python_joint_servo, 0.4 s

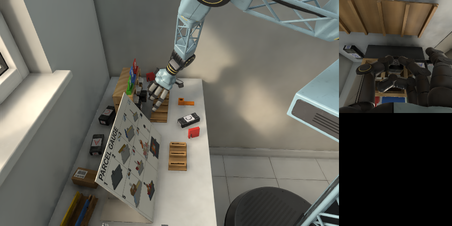R joints -39 70 -34 99 -59 -44 -36, 804 264 112, 39 42 -82, -72 69 0, 11, tips 0 -17 176, 30 87 178, 0 17 178, -30 -25 119. Torso joints 731. Base. Camera 17 814 840, 57 -48 -67, -65 -76 0
arm.servo_j([-0.675, 1.219, -0.588, 1.722, -1.031, -0.776, -0.634])
arm.gripper.move(0.011)
arm.move_thumb(0.000, -0.017, 0.176)
arm.move_index(0.030, 0.087, 0.178)
arm.move_middle(0.000, 0.017, 0.178)
arm.move_ring(-0.030, -0.025, 0.119)
torso.move(0.731)
base.move(0.000, 0.000, 0.000)

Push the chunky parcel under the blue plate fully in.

arm.servo_j([-0.673, 1.224, -0.582, 1.684, -1.054, -0.756, -0.600])
arm.gripper.move(0.010)
arm.move_index(0.030, 0.086, 0.178)
arm.move_middle(0.000, 0.016, 0.178)
